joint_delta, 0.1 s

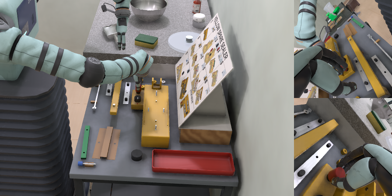R joints 71 14 -81 61 111 -48 -29, 464 107 865, 0 0 -100, -1 100 0, 17, tips 12 23 104, 18 53 105, 3 53 105. L joints 72 85 -87 118 128 -43 -39, 381 229 986, 0 0 -100, -17 98 0, 33, tips 13 -16 104, 18 -62 105, 3 -62 105. Torso joints 321. Base. Camera 515 -1179 1769, -1 80 -60, 100 4 4

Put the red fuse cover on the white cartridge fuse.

R500498501496502498498498t499500500i500501500m500501500 L500500500500501500499499t500500500i500500500m500500500 B500500500
